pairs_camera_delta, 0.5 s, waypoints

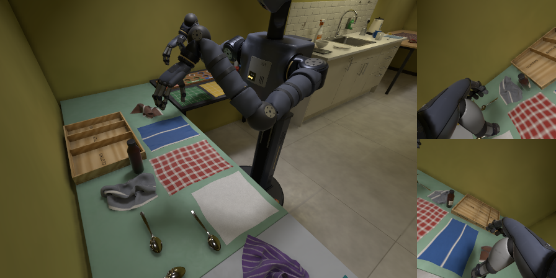R -176 -424 1120, 0 87 49, -88 24 -42, 90, tips 15 -5 125, 21 99 126, 4 101 125, -12 100 122, -28 99 105. L -129 -132 714, -2 80 61, 85 -31 44, 71, tips 15 -4 124, 21 -88 126, 4 -90 125, -12 -90 122, -28 -92 108. Base. Camera 732, 2 -79 -61

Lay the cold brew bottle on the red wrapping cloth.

R: position x=-31 y=+88 z=-33 rotation rx=-14.7 ry=+9.4 rz=+4.8 grip=-2 thumb thumb_x=+0 thumb_y=+1 thumb_z=-1 index index_x=+0 index_y=-1 index_z=-1 middle middle_x=+0 middle_y=-3 middle_z=+0 ring ring_x=+0 ring_y=-1 ring_z=+0 little little_x=+0 little_y=+1 little_z=+0 | L: position x=+59 y=+51 z=+1 rotation rx=+0.2 ry=+4.6 rz=+2.9 grip=-22 thumb thumb_x=+0 thumb_y=-11 thumb_z=+0 index index_x=+0 index_y=+11 index_z=+0 middle middle_x=+0 middle_y=+12 middle_z=+0 ring ring_x=+0 ring_y=+11 ring_z=+0 little little_x=+0 little_y=+10 little_z=+2 | base forward=+0 left=+0 turn_left=+0.0
